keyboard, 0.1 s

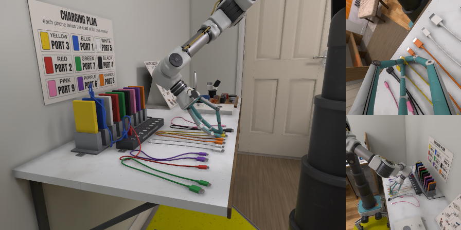R 163 270 779, 66 74 -11, -73 67 12, 7, tips 0 -4 199, 13 5 202, -11 4 201. Base. Camera 286, 0 25 97, 100 2 0

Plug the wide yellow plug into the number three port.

> x7
